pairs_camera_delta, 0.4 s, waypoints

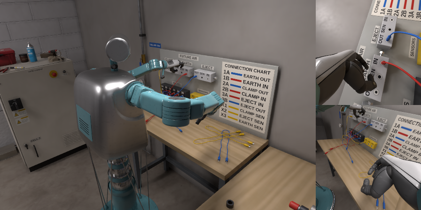R 209 87 1140, -33 77 55, 43 -39 81, 8, tips 17 30 106, 18 63 108, 7 44 74. L 158 -264 1620, 48 27 84, -79 55 28, 11, tips 18 -28 106, 18 -66 108, 6 -44 74. Base. Camera 790, -6 -91 -41

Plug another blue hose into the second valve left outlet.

R: position x=+0 y=+0 z=+0 thumb thumb_x=+0 thumb_y=+0 thumb_z=+0 index index_x=+0 index_y=+0 index_z=+0 middle middle_x=+0 middle_y=+1 middle_z=-1 | L: position x=-36 y=+179 z=+2 rotation rx=+11.9 ry=+13.6 rz=+30.0 grip=-1 thumb thumb_x=+0 thumb_y=+0 thumb_z=+0 index index_x=+0 index_y=+0 index_z=+0 middle middle_x=-1 middle_y=+0 middle_z=+0 | base forward=+0 left=+0 turn_left=+0.0
